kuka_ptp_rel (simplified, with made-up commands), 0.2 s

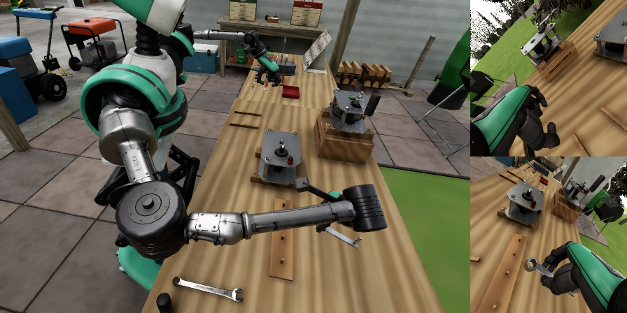R joints 75 67 -65 79 114 -77 -54, 518 -345 964, -10 4 -99, 45 89 0, 11, tips 15 34 124, 24 60 125, 6 60 126, -10 42 56, -22 42 51. L joints 77 97 -65 118 94 -57 1, 445 375 1023, 0 0 -100, -94 34 0, 21, tips 17 -22 107, 17 -72 108, 6 -44 74, -10 -40 66, -22 -39 59. Torso joints 258. Base. Camera 284 -702 1447, 2 78 -62, 100 1 5

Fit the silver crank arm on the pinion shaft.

R: PTP_REL {A1 0.30, A2 2.42, A3 0.59, A4 5.84, A5 -1.29, A6 3.09, A7 6.94}
R: GRIP(0.0)
L: GRIP(20.7)
